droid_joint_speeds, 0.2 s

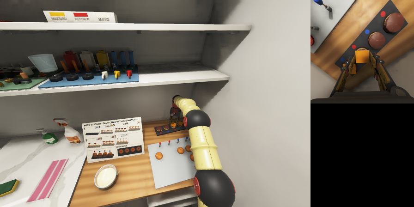R joints 2 41 18 55 0 65 29, 790 -24 59, 0 1 -100, 52 86 1, 46. Torso joints 198. Base. Camera 70 188 807, 82 -3 -57, -4 -100 0

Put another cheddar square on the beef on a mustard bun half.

[-0.02, 0.01, 0.01, 0.00, -0.05, -0.01, 0.04, 0.57, 0.000, 0.000, 0.000, 0.00]
